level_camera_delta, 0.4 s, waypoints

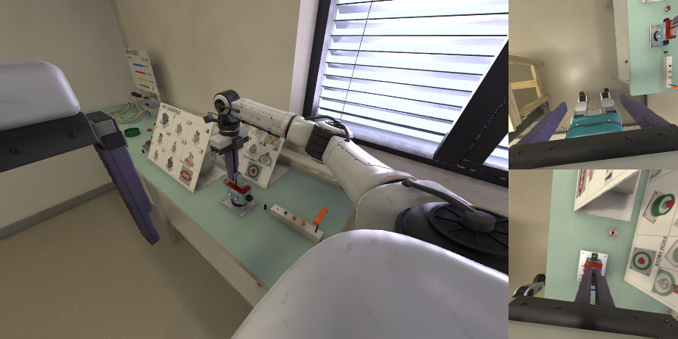R -77 416 560, 0 100 0, 65 0 76, 9. L -163 178 82, 0 100 0, 64 0 77, 128. Base. Head -50 35. Camera 541, 0 57 82, 100 0 0

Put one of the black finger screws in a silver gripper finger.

R501501500500501500511 L500500500
